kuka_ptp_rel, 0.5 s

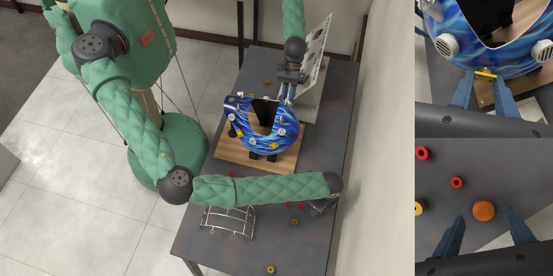R joints 78 35 -97 69 85 -73 55, 948 -273 760, 0 0 -100, 34 94 0, 58. L joints 84 50 -102 116 -88 34 -64, 700 60 895, 14 -68 -72, -79 36 -50, 29. Torso joints 670. Base. Camera 880 -823 2044, -30 44 -85, 90 43 -10

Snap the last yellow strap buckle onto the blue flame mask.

R: PTP_REL {A1 -1.04, A2 -0.63, A3 0.13, A4 -1.17, A5 -0.45, A6 0.75, A7 -0.40}
L: PTP_REL {A1 0.02, A2 0.48, A3 0.19, A4 0.11, A5 0.53, A6 0.22, A7 -0.64}
L: GRIP(0.0)
SET_base({forward 0.0, left -0.1, turn_left -0.06})
